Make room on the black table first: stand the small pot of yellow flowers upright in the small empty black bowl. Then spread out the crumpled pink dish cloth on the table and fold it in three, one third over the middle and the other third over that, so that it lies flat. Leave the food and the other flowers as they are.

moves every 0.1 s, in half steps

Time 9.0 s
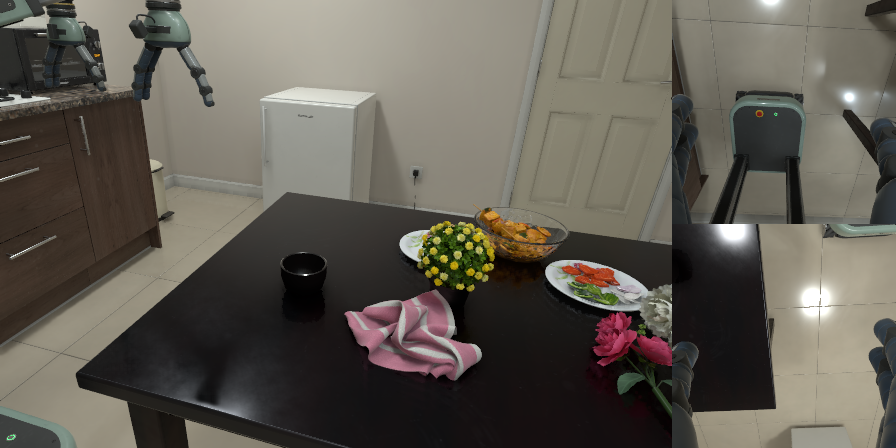C525 R424535464500600500404500528126t500425646i512574647m488574647e405482451 L342540529500600500596500472126t500575645i512426647m488426647e326485511

R498498500 L498498500
Rt500498499i500503499m500503499
Rt500490494i500510495m500510495
Rt500481487i500520488m500520488
Rt500477483i500524484m500524484
Rt500482485i500520486m500520486
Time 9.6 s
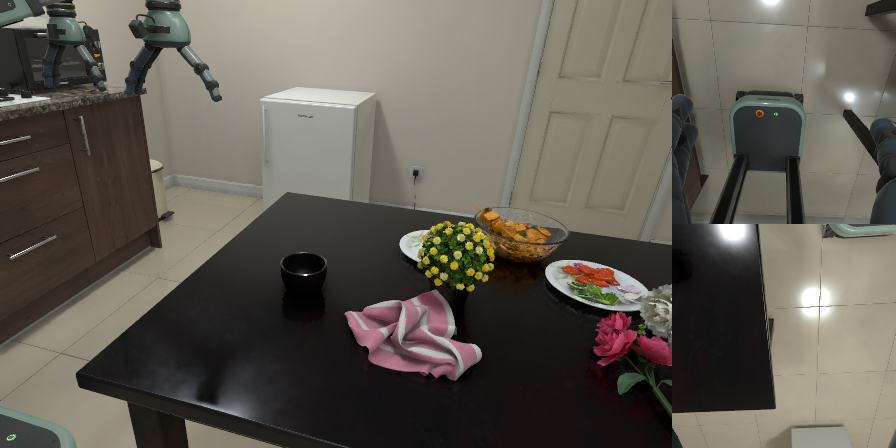C525 R424535464500600500404500528126t500405632i512594635m488594635e405482451 L342539529500600500596500472126t500575645i512426647m488426647e326484511

hold
hold
hold
R502498500500502500500t500500501i500499500m500499500
R511496496502512498500
R522494492503526496500t500500501
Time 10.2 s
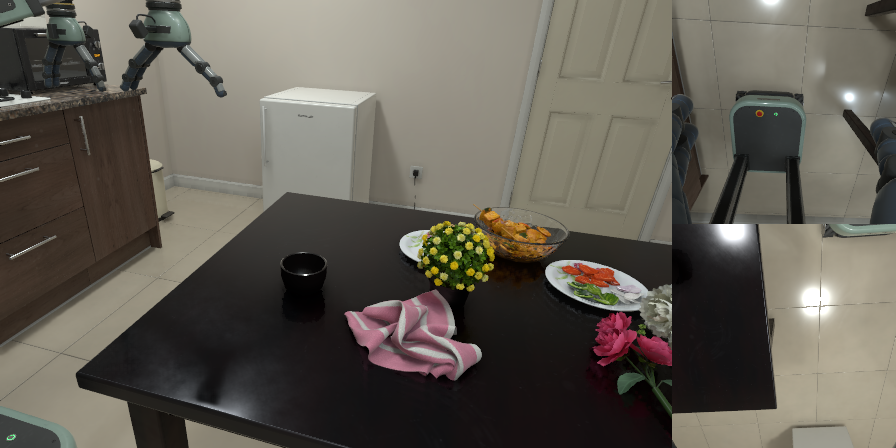C525 R425535464500600500405500530126t500399626i512600630m488600630e405482450 L342539529500600500596500472126t500575645i512426647m488426647e326484511

R536492485505544495500t500504503i500498501m500498501
R547490481506560493500t500505504i500496502m500496502
R560488476507574493500t500501500i500499501m500499501
R569486473510584492500t500507504i500494504m500494504
R575484471510590490500t500505504i500496502m500496502
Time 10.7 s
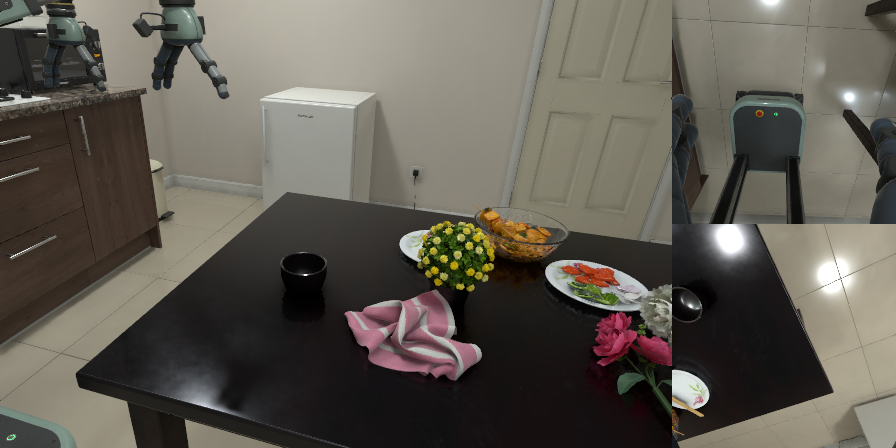C525 R435533460505600504427501568126t500403629i512596633m488596633e412480446 L342539529500600500596500472126t500575645i512426647m488426647e326485511

R576484469510594490500t500506504i500495503m500495503
R575484471510594490500t500500501
R575484471510594490500t500502502i500495504m500495504
R577484471510594490500
R578484469510594490500t500503503i500496503m500496503
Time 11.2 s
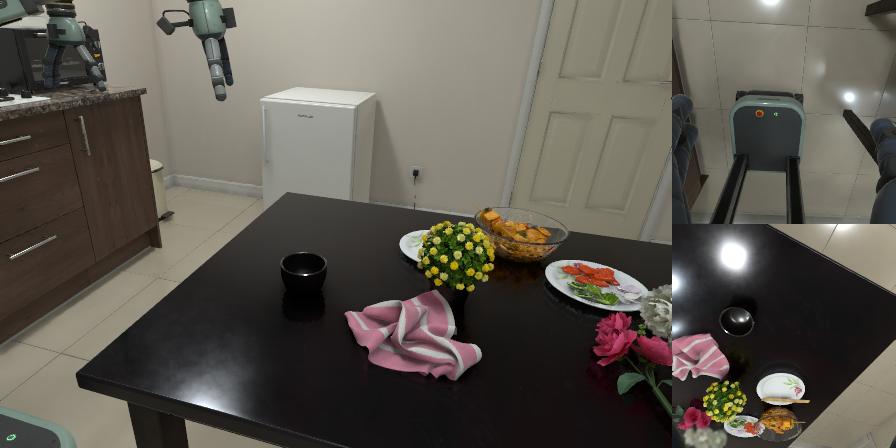C525 R452530454515599504487498599126t500408634i512588638m488588638e421478441 L342539529500600500596500472126t500575645i512426647m488426647e326484511

R578484469519592488500t500503503
R578484469528588485500t500504503
R576484467537586481500t500505503i500495503m500495503
R576484467541584480500t500502501i500499500m500499500
R576486467541584480500
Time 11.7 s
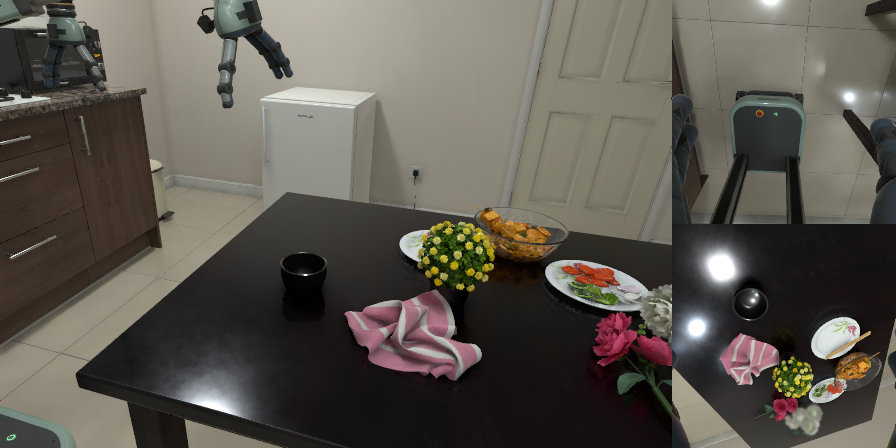C525 R469527447529595510548476584126t500413638i512584640m488584640e429477433 L342539529500600500596500472126t500575645i512426647m488426647e326485511

R578486469541584480500i500502499m500502499
R578484469541584480500
R578484469541584478500
R578484469541582478500
R578484469543582478500
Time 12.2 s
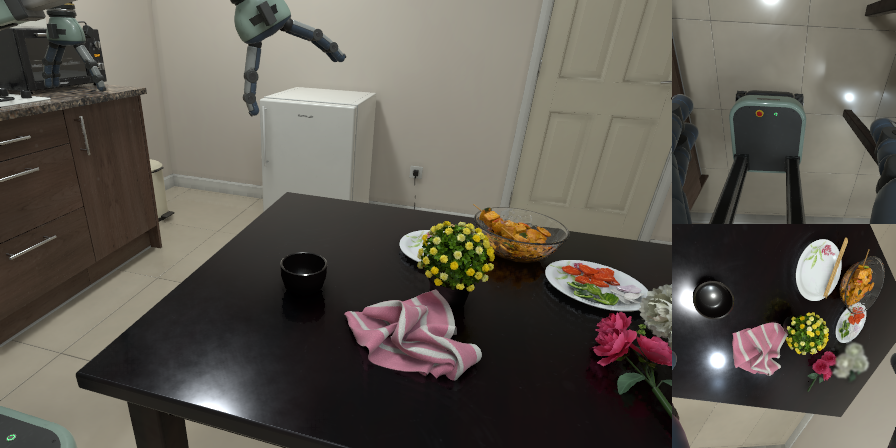C525 R487524440550586513580449531126t500413638i512586639m488586639e433480426 L342539529500600500596500472126t500575645i512426647m488426647e326484511

R580484468549578480500
R585484466555572481500
R587484465564562478500
R590484461570554476500
R590486461577550473500
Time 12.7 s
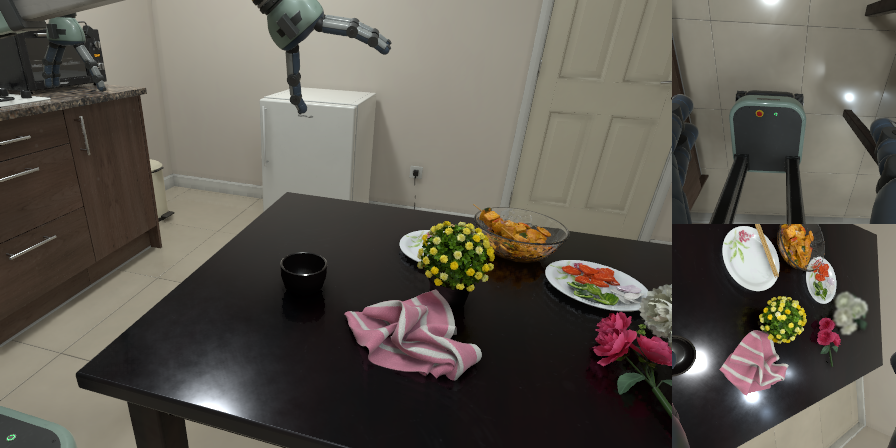C525 R506521433568571515571439466126t500413638i512586639m488586639e440484419 L342539529500600500596500472126t500575645i512426647m488426647e326484511

R592484462579548471500
R592484462579548471500
R594484462577548471500
R591484464577546473500
R589486465575544473500
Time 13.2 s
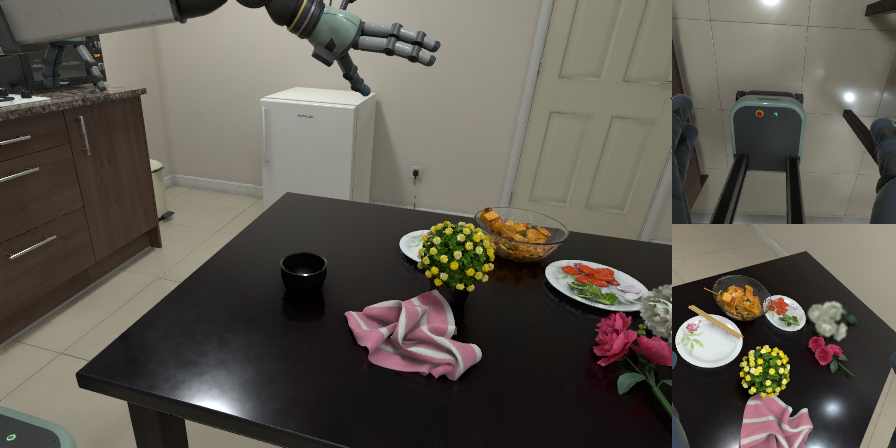C525 R526518425587545521539463416126t500413638i512586639m488586639e448495409 L342539529500600500596500472126t500575645i512426647m488426647e326484511

R577486471566540475500
R566488477557534479500
R551488482544526483500
R537492487533520488500
R522494492518512491500
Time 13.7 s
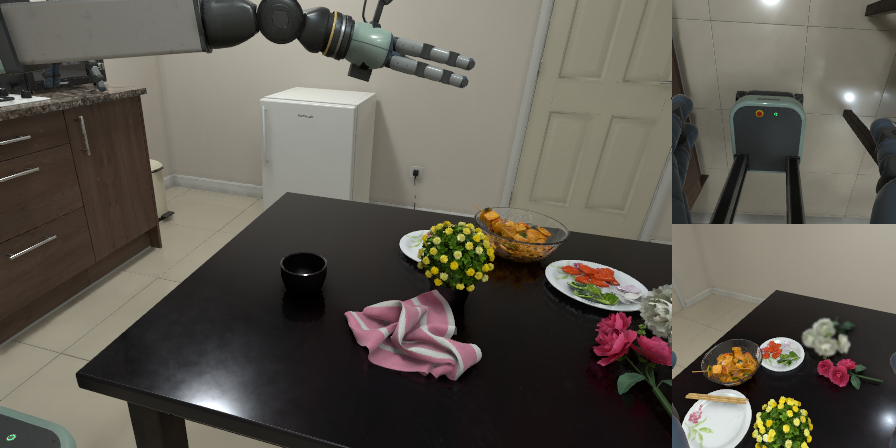C525 R541515419596524513514497401126t500413638i512586639m488586639e457503409 L342539529500600500596500472126t500575645i512426647m488426647e326484511

hold
R500498500502502498500
hold
hold
R498496502
R498498502 L500502502
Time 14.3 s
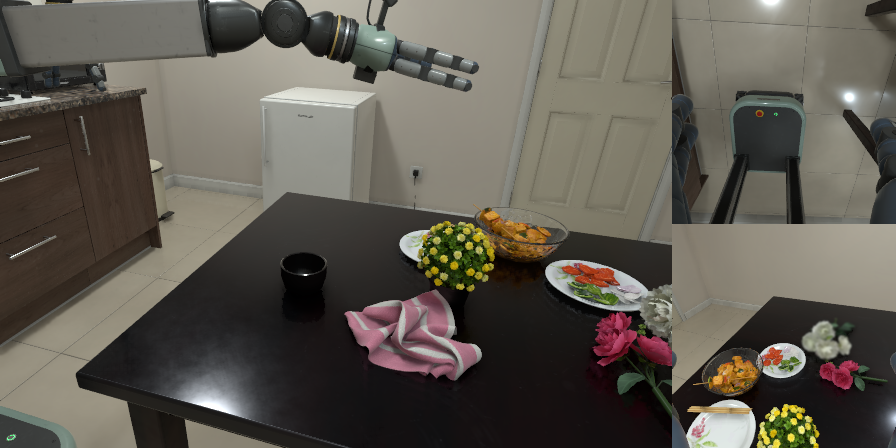C525 R542515419597522511511500401126t500413638i512586639m488586639e458504409 L342539529500600500596500472126t500575645i512426647m488426647e326485511

R498504502e500508500 L500508502e500508500
R498516502e500518500 L498518502e500520500
R498528500e500530500 L498528500e500530500
R498536500e500538500 L498538500e500540500
R498548500e500550500 L498550500e500550500
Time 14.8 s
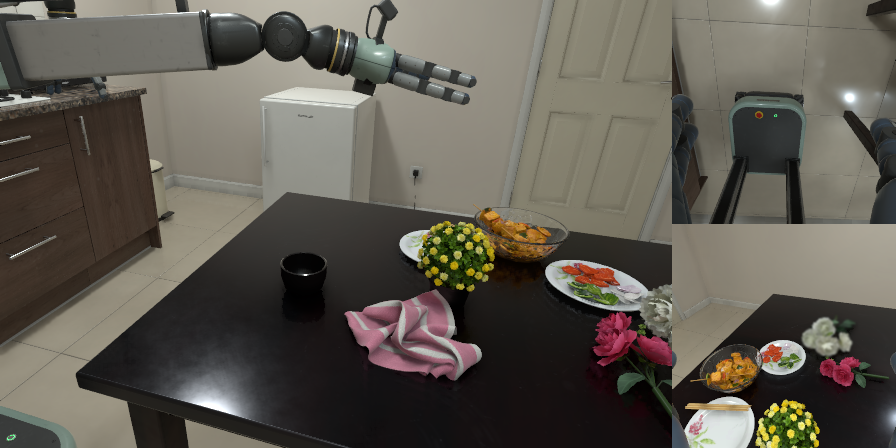C525 R542521419597523511511500401126t500413638i512586639m488586639e458508409 L342545529500600500596500472126t500575645i512426647m488426647e326489511

R498550502e500552500 L498552502e500552500
R498550502e500552500 L498550502e500552500
R498550502e500552500 L498550502e500552500
R498548502e500552500 L498550500e500552500
R498544502e500548500 L498548500e500550500
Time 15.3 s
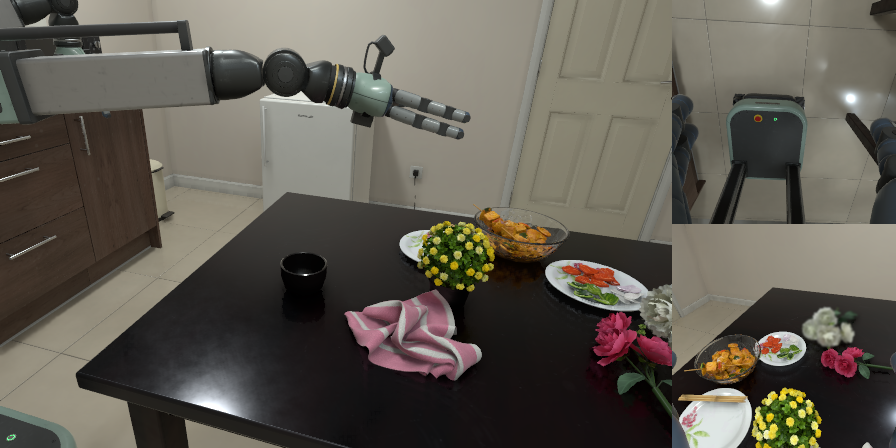C525 R542532419597522511511500401126t500413638i512586639m488586639e458519409 L342557529500600500596500472126t500575645i512426647m488426647e326500511

R498542500e500546500 L498546500e500548500
R498542500e500546500 L498544502e500546500
R498550500e500552500 L498550502e500552500
R498550502e500554500 L498550502e500552500
R498552502e500556500 L498554500e500556500
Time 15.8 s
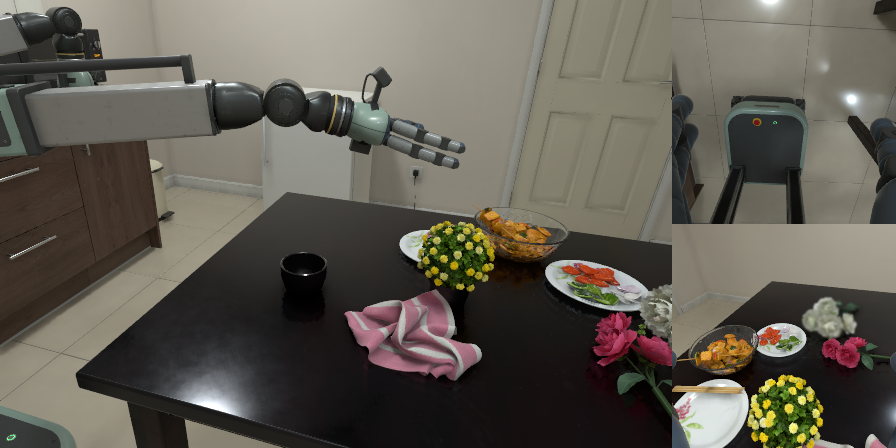C525 R542543419597522511511500401126t500413638i512586639m488586639e458530409 L342567529500600500596500472126t500575645i512426647m488426647e326511511

R500552502e500556500 L500554500e500556500
R500554502e500556500 L500556500e500556500
R498552500e500554500 L500552502e500554500
R498550500e500554500 L498552502e500554500
R498550500e500554500 L498552502e500554500
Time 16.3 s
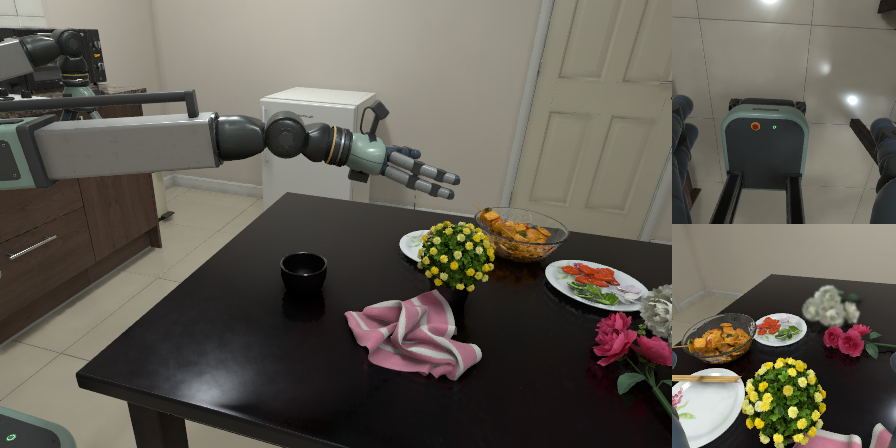C525 R542555419597522511511500401126t500413638i512586639m488586639e458542409 L342579529500600500596500472126t500575645i512426647m488426647e326523511

R498550502e500554500 L498554500e498556500
R498554502e500558500 L498556500e500558500
R498552502e500556500 L498554500e500556500
R498552502e500556500 L498554502e500554500
R498548500e500552500 L498550502e500550500
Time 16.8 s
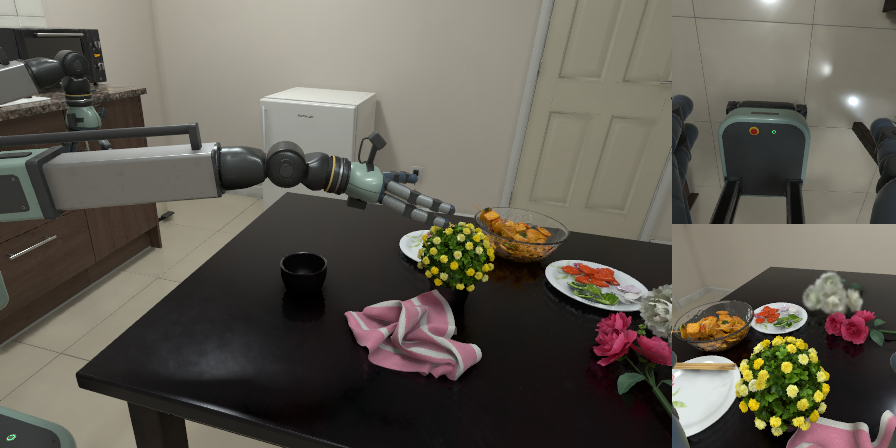C525 R542566419597522511511500401126t500413638i512586639m488586639e458553409 L342591529500600500596500472126t500575645i512426647m488426647e326534511

R498544500e500548500 L498546502e500548500
R498548500e500550500 L498548500e498550500
R498550500e500552500 L498550500e502554498
R498546502e500550500 L500548500e500550500
R500538502e500544500 L500540500e500544500
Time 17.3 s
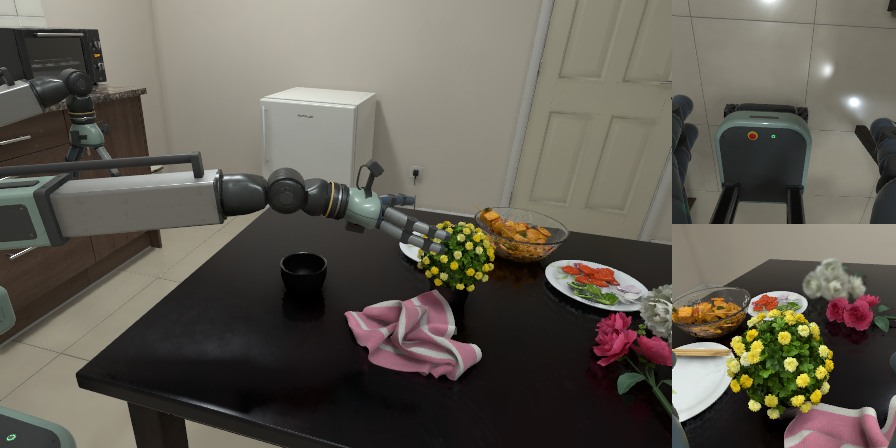C525 R542577419597523511511500401126t500413638i512586639m488586639e458564409 L342601529500600500596500472126t500575645i512426647m488426647e326545511

R500526502 L500530502
R500516502 L498518502
hold
R498502500
hold
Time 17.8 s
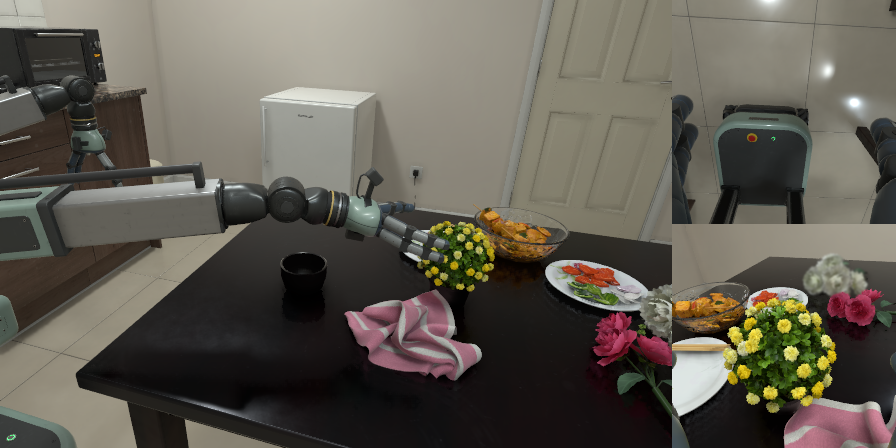C525 R542580419597522511511500401126t500413638i512586639m488586639e458568409 L342604529500600500596500472126t500575645i512426647m488426647e326549511

hold
hold
R507512506500500498500
R520528510501500496500
R535546517499498494500
R547554520499498494500t500499500i500498501m500498501
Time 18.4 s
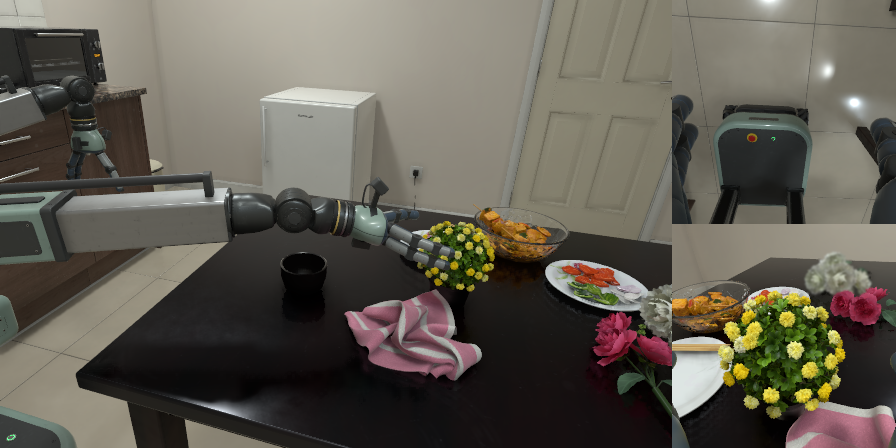C525 R546585420597520512512500401126t500413638i512586639m488586639e461572410 L342605529500600500596500472126t500575645i512426647m488426647e326549511

R553556519499498494500t500502501i500495502m500495502
R554548515t500503502i500498501m500498501
R549538510i500497502m500497502
R539526508t500506503i500495503m500495503
R524514505t500499500i500501500m500501500
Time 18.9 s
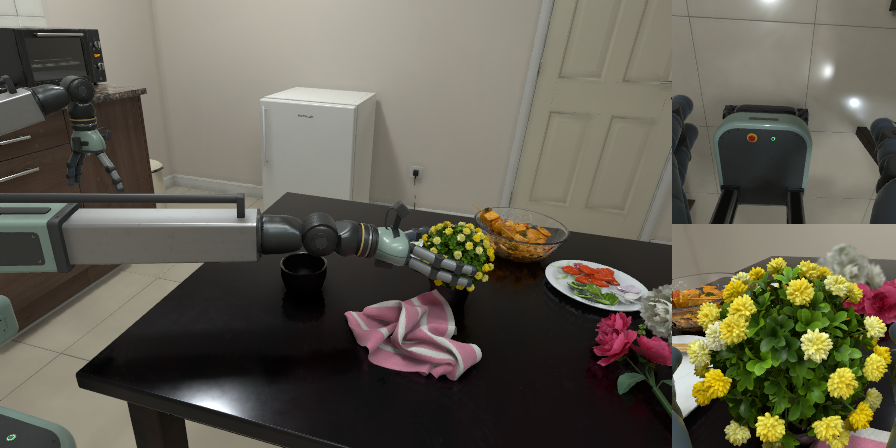C525 R557595423598518512513500401126t500417640i512581642m488581642e471582413 L342605529500600500596500472126t500575645i512426647m488426647e326549511

Rt500499500i500502499m500502499
L498498500
Rt500505504i500494504m500494504
Rt500513506i500487506m500487506
Rt500514505i500487505m500487505
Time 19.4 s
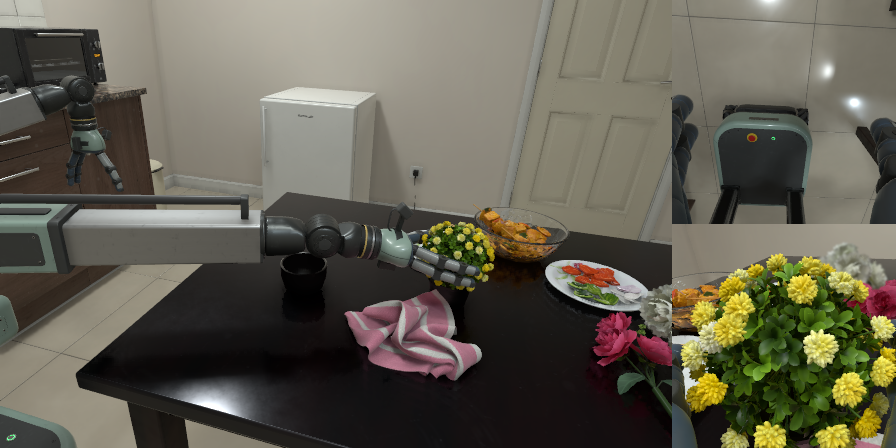C525 R557595423598518512513500401126t500423644i512576645m488576645e473583413 L342604529500600500596500472126t500575645i512426647m488426647e326549511

Rt500511503i500488503m500488503
Rt500505501i500487501m500504499
Rt500501500i500488500
Rt500493498i500501500m500497501
Rt500500501i500501502m500488503
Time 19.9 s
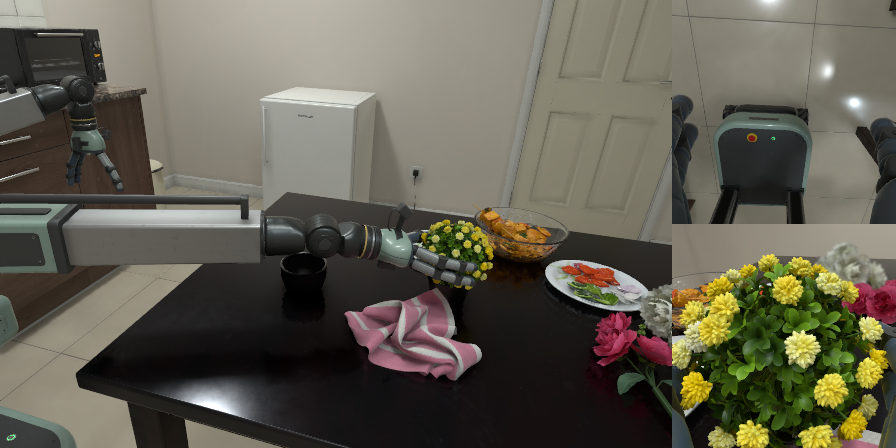C525 R557595423598518512513500401126t500425644i512566647m488572646e473583413 L342604529500600500596500472126t500575645i512426647m488426647e326549511

Rt500508504i500497503m500483504
Rt500515506i500485502m500482502
Rm500486501
Ri500490500
hold
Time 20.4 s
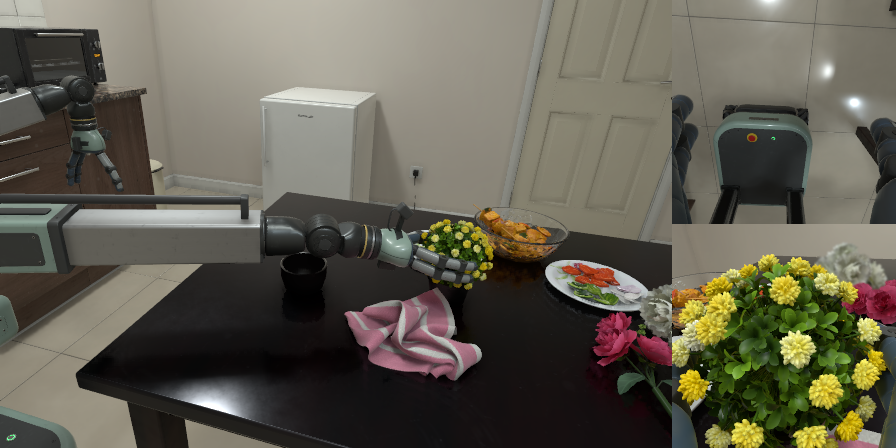C525 R557595423598518512513500401119t500427646i512562647m488564647e473583413 L342605529500600500596500472126t500575645i512426647m488426647e326549511

Ri500492501
Rt500512504
hold
hold
hold
hold
R496494499
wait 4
R493478503
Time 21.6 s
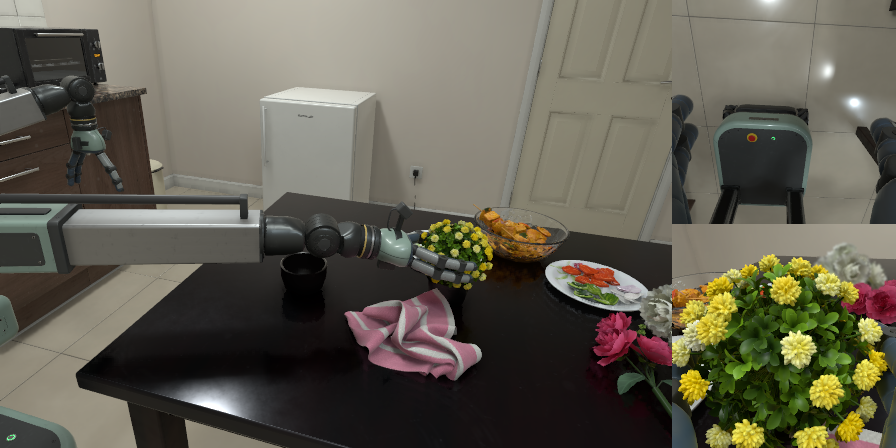C525 R557595423598518512513500401119t500427646i512562647m488564647e473583413 L342605529500600500596500472126t500575645i512426647m488426647e326549511

R489458502
R485434503500502500500
R479418502t500511503i500490502
R469406504500504500500
R454402505500508498500
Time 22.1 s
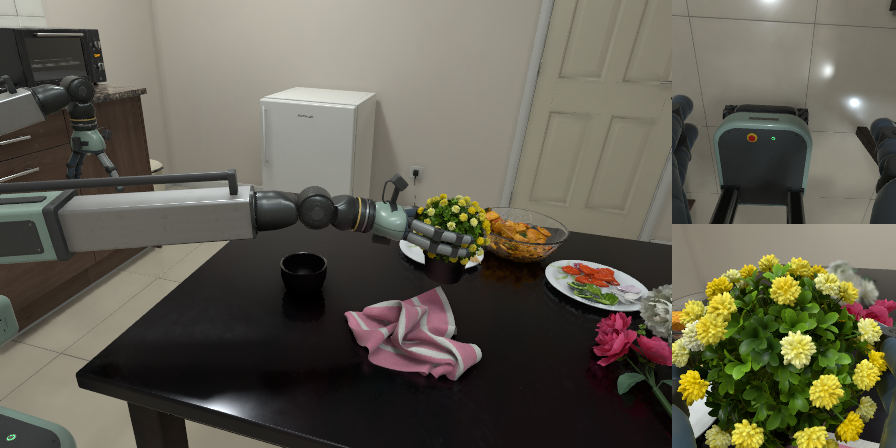C525 R553580424598518511511500401119t500427646i512562647m488564647e469572413 L342605529500600500596500472126t500575645i512426647m488426647e326549511

R431420510500516500500
R410444512500524500500
R393470515500528500500
R385484511500528498500
R392498510500524498500
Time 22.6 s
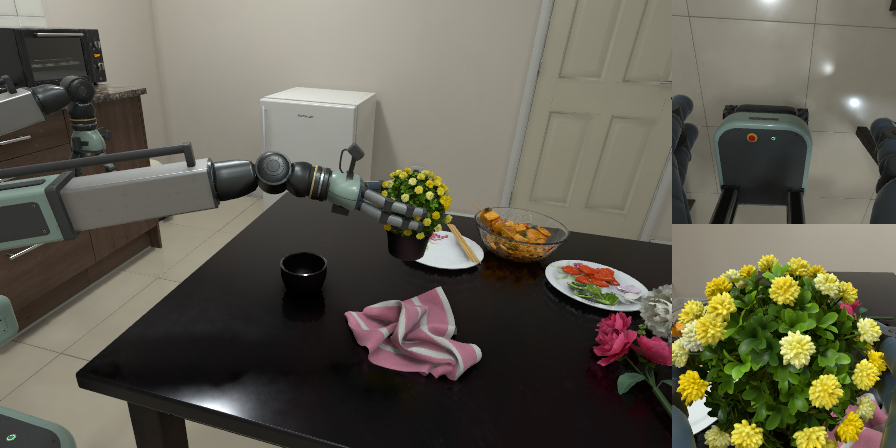C525 R533572426598518494494500400119t500427646i512562647m488563647e451563422 L342605529500600500596500472126t500575645i512426647m488426647e326549511

R404504509500520498500
R425506509500516498500
R443506507500512500500
R464502505
R481500502
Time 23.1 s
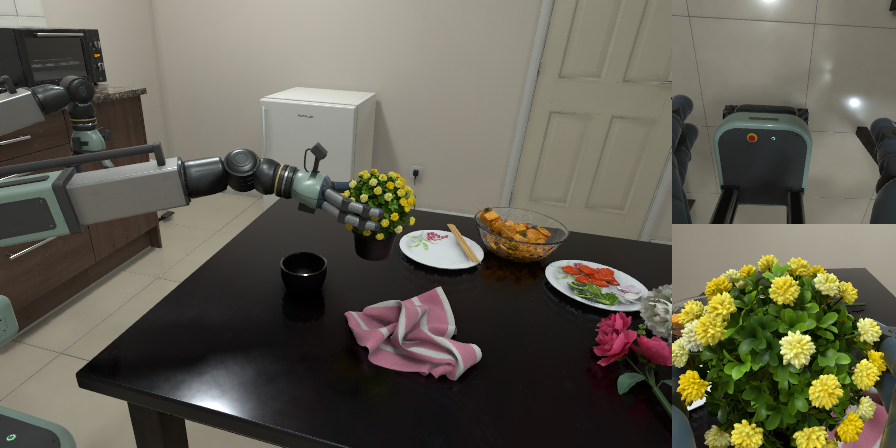C525 R520573427597518485485500401119t500427646i512562647m488563647e437565428 L342605529500600500596500472126t500575645i512426647m488426647e326549511

hold
hold
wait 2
R481498502500502500500
R463500503
R438500505
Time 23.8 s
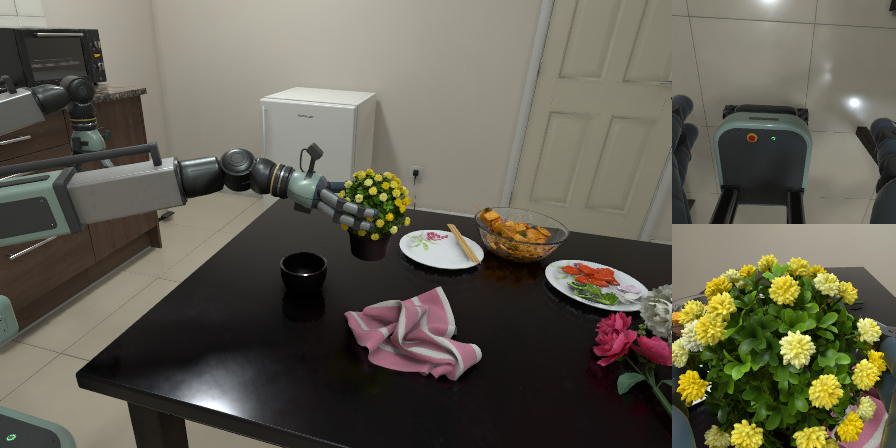C525 R517574427597518484484500401119t500427646i512562647m488563647e434565429 L342605529500600500596500472126t500575645i512426647m488426647e326549511

R423500507500502500500
R413502507
R409502508500504500500
R407502507
R409502508500504500500
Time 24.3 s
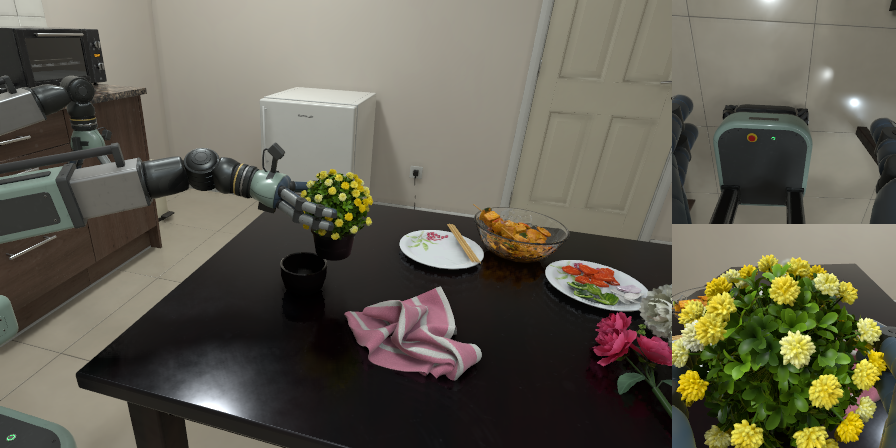C525 R500575428597518483483500402119t500427646i512562647m488563647e417567430 L342605529500600500596500472126t500575645i512426647m488426647e326549511

R421508506t500510503m500487502
R438514504
R460526504500502500500
R477534501
R489544502
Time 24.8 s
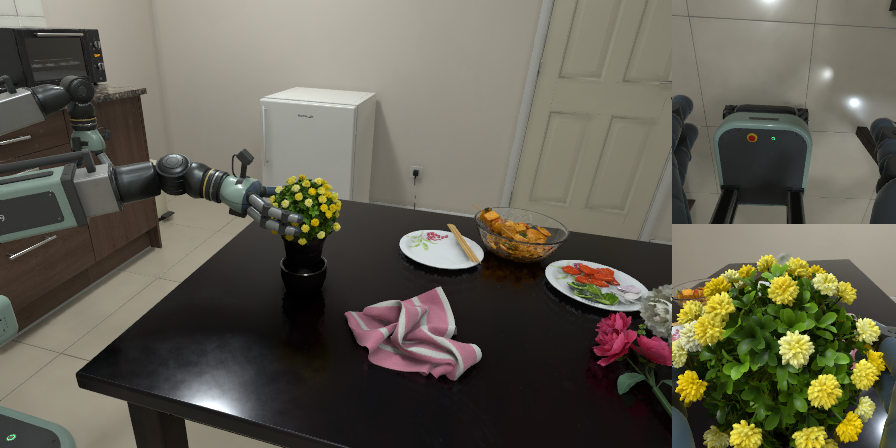C525 R488579429597518481481500402119t500426645i512561648m488563647e406570431 L342605529500600500596500472126t500575645i512426647m488426647e326549511

R496546501
R498546502
R500538500
R500526500
hold
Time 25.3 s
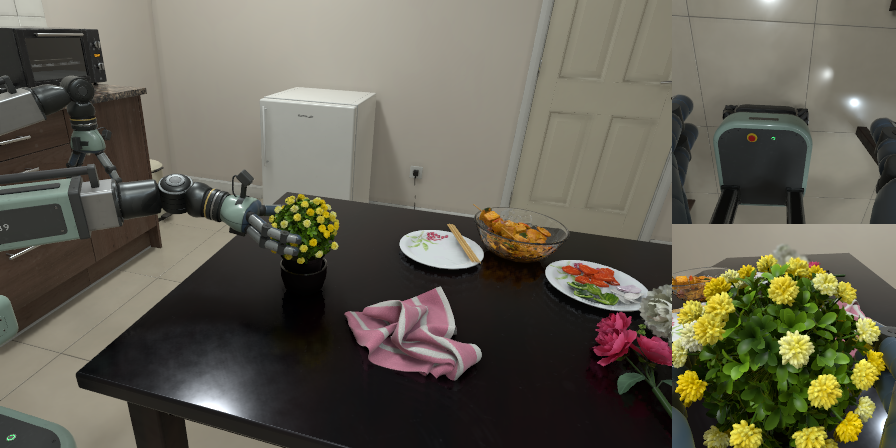C525 R487588429597518481481500402119t500426645i512561648m488563647e406578431 L342605529500600500596500472126t500575645i512426647m488426647e326549511

hold
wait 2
R498498502
R498502502
R498508502
R498510500
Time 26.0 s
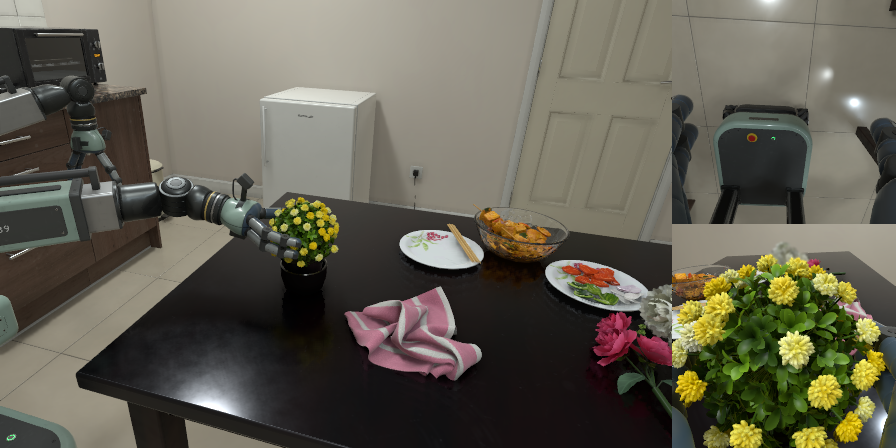C525 R487589430596518481481500402119t500426645i512561648m488563647e406579431 L342605529500600500596500472126t500575645i512426647m488426647e326549511

R498510500
R498510500
R498510500
R498510500
R498510500
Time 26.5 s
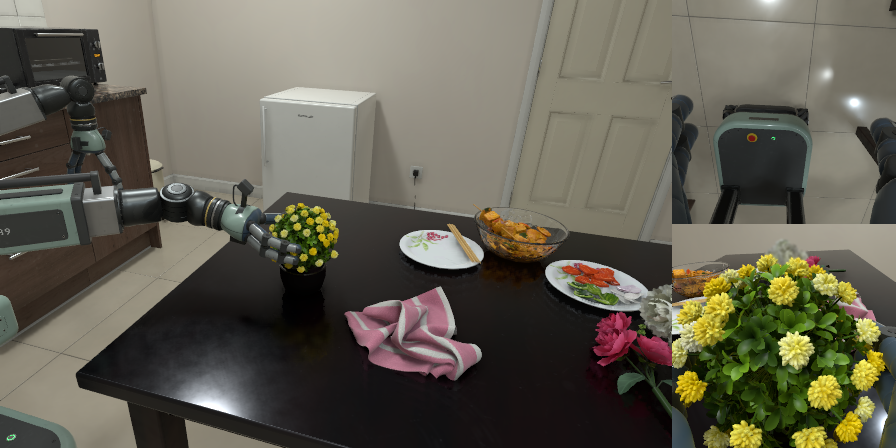C525 R487592429597518481481500402119t500426645i512561648m488563647e405581431 L342605529500600500596500472126t500575645i512426647m488426647e326549511

R498510502
R498510502
R500496500
R500496500
hold
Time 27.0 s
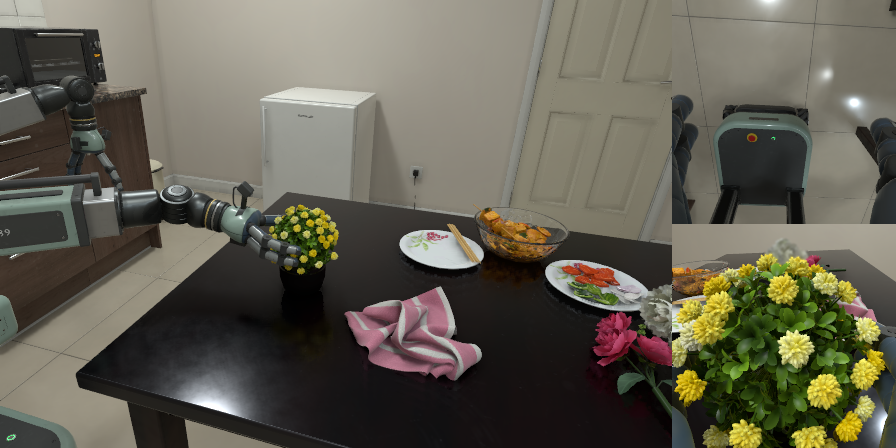C525 R487593429597518481481500402119t500426645i512561648m488562647e406581431 L342605529500600500596500472126t500575645i512426647m488426647e326550511

hold
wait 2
R502496511
R504496519
R505496526
R505496526
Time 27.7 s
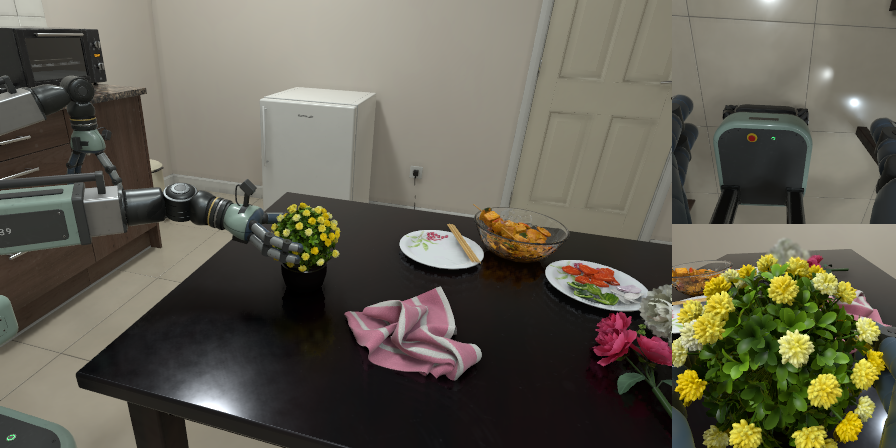C525 R488593432596518481481500402119t500426645i512561648m488562647e406581433 L342605529500600500596500472126t500575645i512426647m488426647e326549511

R505496526
R507496526
R507498526
R505498524
R503498515
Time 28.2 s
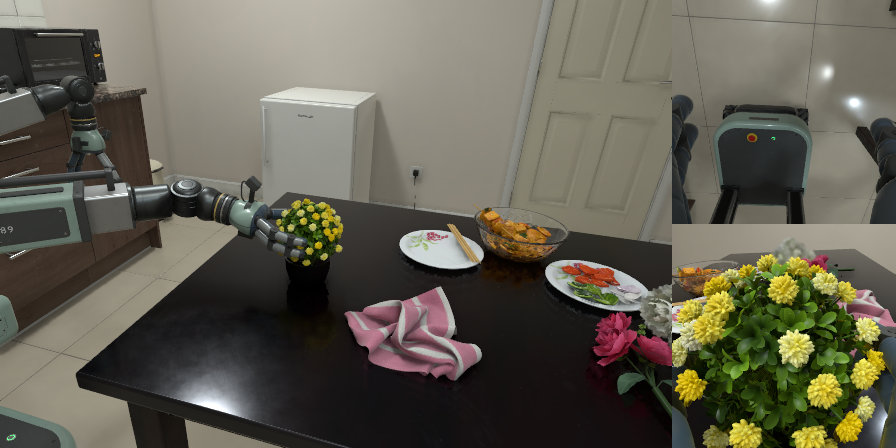C525 R490593437596518481481500402119t500426645i512561648m488562647e408581437 L342605529500600500596500472126t500575645i512426647m488426647e326549511

hold
hold
R498498500
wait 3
Rt500508503i500494501m500491502
Rt500503501i500498500m500497501
Rt500499500i500501500m500501500
Rt500497500i500503500m500503500
Rt500495498i500505500m500505500
Rt500484491i500521494m500521493
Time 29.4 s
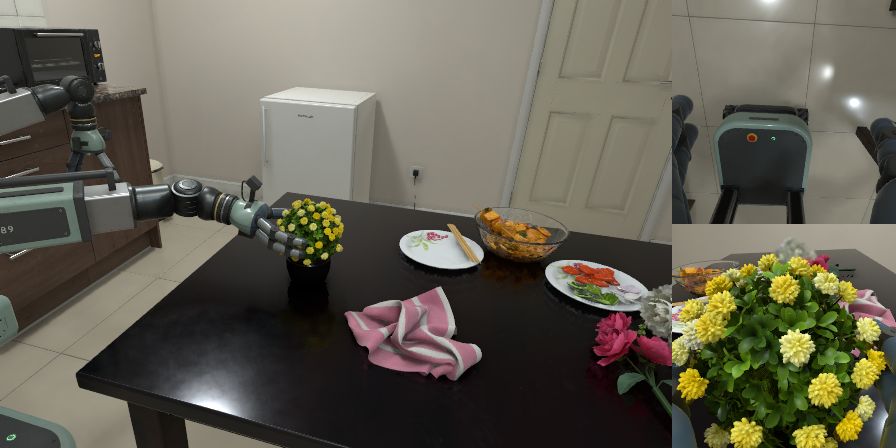C525 R490593438597518481481500402126t500421644i512566647m488568647e408581438 L342605529500600500596500472126t500575645i512426647m488426647e326549511

Rt500481486i500522491m500521491
Rt500487490i500517492
Rt500500499m500507496
Rt500505504i500503498
Rt500505504
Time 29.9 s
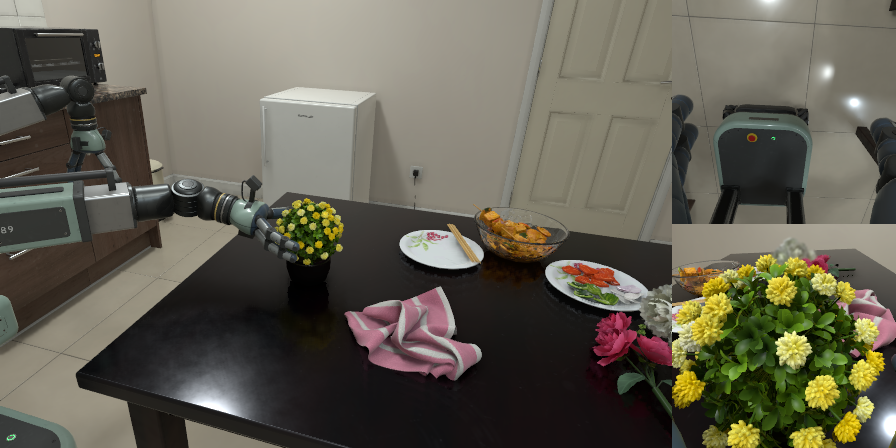C525 R490593438596518481481500402126t500410636i512586639m488587639e408581438 L342605529500600500596500472126t500575645i512426647m488426647e326549511

Rt500503502
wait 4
R500490502e500494500 L498490500e500492500
R500478502e500480500 L500478500e500480500
R500460500e500464500 L500460500e500462500
R498444500e500450500 L500446500e500448502
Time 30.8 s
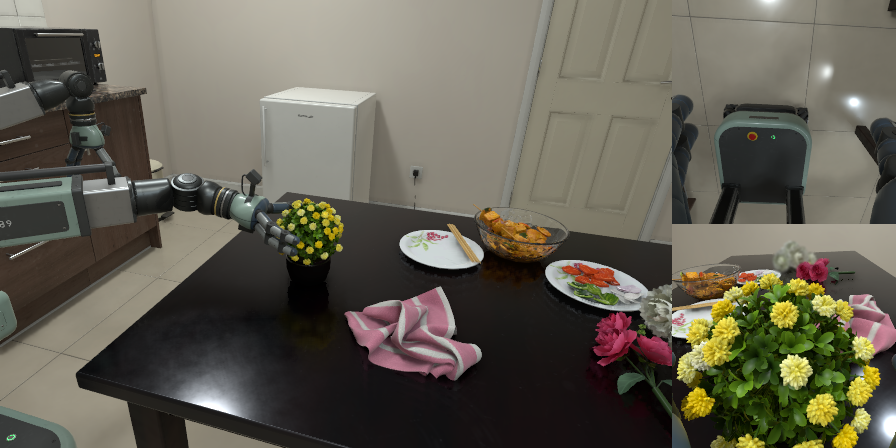C525 R490589438597518481481500402126t500412637i512587639m488587638e409578438 L342600529500600500596500472126t500575645i512426647m488426647e326546511

R498440500e498444498 L498442500e500444500
R498440500e498444500 L498442502e500444500
R498448500e500450500 L498448502e500450500
R500452500e500454500 L498452502e500454500
R500454500e500456500 L500454500e500456500
